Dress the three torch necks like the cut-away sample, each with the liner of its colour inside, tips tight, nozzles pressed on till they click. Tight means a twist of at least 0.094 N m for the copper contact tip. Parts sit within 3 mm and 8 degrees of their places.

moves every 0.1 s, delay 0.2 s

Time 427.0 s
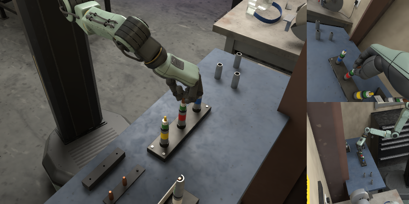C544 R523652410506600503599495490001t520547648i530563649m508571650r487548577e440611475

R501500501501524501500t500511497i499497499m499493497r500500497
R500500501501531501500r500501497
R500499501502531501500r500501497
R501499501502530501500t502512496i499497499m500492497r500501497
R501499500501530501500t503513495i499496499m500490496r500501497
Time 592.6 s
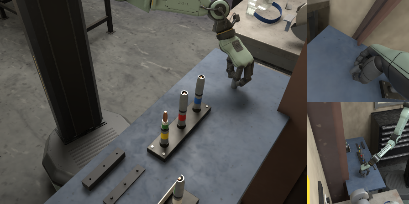C544 R579679464499600500560501420025t519534648i530577650m508578649r487548580e474602494

Rt500503500i500495500m500496500
Rt500499500i500501500m500496500
Rt501500500i500499499m500501500
R500497501t501509498i499495499m500498499r500500498
R500494501t501517496i499491498m500495498r500500496
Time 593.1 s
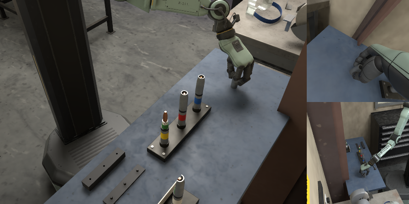C544 R579679464499600500560501420019t519535649i531573650m508573650r487548580e474602494

R500490500m500493497
R499488500t501515496i499491497m500492497r500500496
R499492500i498490497r500500497
R500497500t502517495i498489497m499491497r500500497
Rt502520494i498489496m499490496r500501497
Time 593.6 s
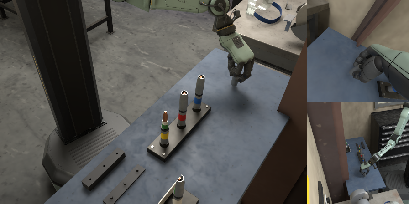C544 R579675465500600501560501420016t519538648i531572650m508573649r487548575e473602494

Rt503522493i498488496m499490496r500501497
R500497499r500501497
R499484498r500501497
R497470497
R493460494
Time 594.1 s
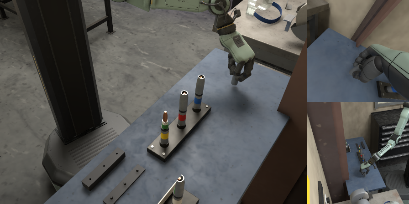C544 R579674464499600500560501420015t519538648i531571650m508572649r487550570e473602494

R488455490500499500500r500502498
R484455484
R481458479
R478463474500500500500
R475467471
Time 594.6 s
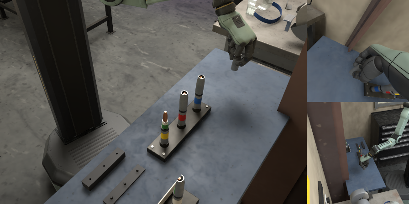C544 R573651459500600500561500421015t519538648i531571650m508572649r487552567e467605493

R471472468
R469476466499499500500
R467481465
R466484464
R465488464
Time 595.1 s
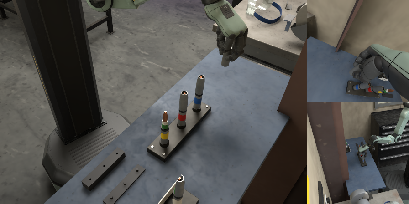C544 R558635442502600499562498421015t519538648i531571650m508572649r487552567e459608489

R465490463
R465494463500500500500
R465496463
R463498463499500500500
R463500463
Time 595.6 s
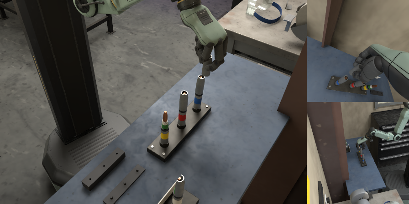C544 R539630421502600500562498421015t519538648i531571650m508572649r487552567e450611484

R464503464
R465503464
R467505464499500500500i497488495
R470507466
R477510474500500500500
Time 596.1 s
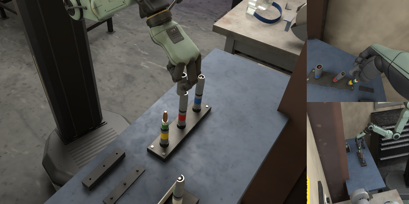C544 R519631401502600499562498422015t519538648i531571650m508572649r487552567e443612479

R485510484
R493506492
R498502498499500500500
hold
hold
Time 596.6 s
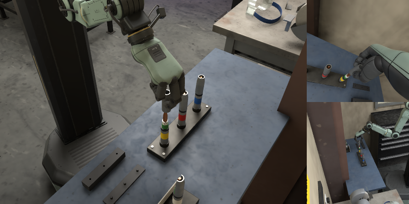C544 R510635391503600499562498422015t519538648i531571650m508572649r487552567e439612476

R499505501499500501500
R499512501499500502500
R499521501
R499525500
R499520500
